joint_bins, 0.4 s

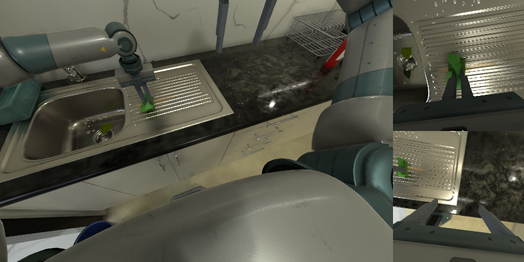R joints 106 53 -72 108 -70 115 -118, 515 -313 246, 0 0 -100, 0 -100 0, 128. L joints 95 20 -96 96 -86 86 -104, 601 40 16, 0 1 -100, 1 -100 -1, 12. Torso joints 631. Camera 120 -24 461, 49 -18 -85, -34 -94 0

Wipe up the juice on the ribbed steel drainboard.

128 128 128 128 128 128 128 255 127 114 129 118 128 129 133 12 128
